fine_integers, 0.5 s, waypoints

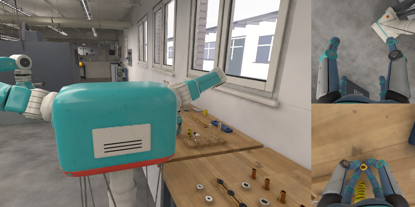R 340 -397 25, -1 0 -100, 47 -88 0, 12, tips 0 -13 122, 14 0 123, 0 13 122, -12 0 123. L 290 401 278, 0 0 -100, 0 -100 0, 126, tips 0 73 123, 73 0 123, 0 -73 123, -73 0 123. Base. Camera -683 59 529, 92 -28 -26, -29 -96 1
34028,-39742,2527,-30459,-7653,167,1241,0,-1265,12250,1379,0,12279,0,1316,12224,-1194,0,12283,29048,40121,27771,-31415,0,33,12610,0,7273,12311,7280,0,12308,0,-7281,12308,-7280,0,12308,0,0,0

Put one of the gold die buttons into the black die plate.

40314,-41861,8823,-31159,-3875,139,12,0,31,11523,-601,0,11094,0,-459,11139,791,0,11086,28980,40137,27794,-31417,-1,16,12610,0,7273,12311,7281,0,12307,0,-7281,12308,-7280,0,12308,-37,0,0
